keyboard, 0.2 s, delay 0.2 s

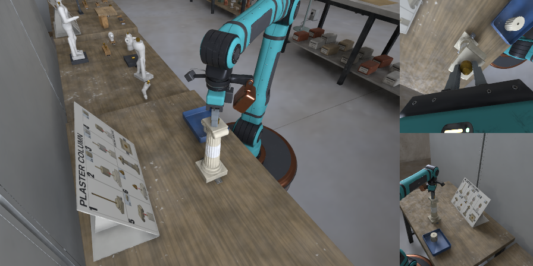R 56 460 558, 1 100 0, 18 0 98, 27. Camera 717, 1 68 73, 100 -2 0

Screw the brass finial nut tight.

> e2 x4
